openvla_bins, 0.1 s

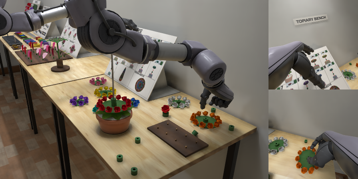R 263 55 873, -19 73 66, 90 -14 41, 16, tips 15 25 124, 22 68 126, 5 44 74, -11 40 66, -27 38 60. L -36 -229 1079, 65 75 15, -74 66 -12, 96, tips 15 12 123, 26 -105 124, 5 -106 125, -16 -106 122, -40 -102 103. Base. Camera 468, 0 -92 -39

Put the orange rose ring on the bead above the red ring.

128 132 130 128 128 128 43 128 128 128 128 128 128 128 128 128 128 128 128 128 128 128 128 128 128 128 128 128 255 128 128 128 128 128 128 128 128 128 128 128 128 128 128 128 128 128 128
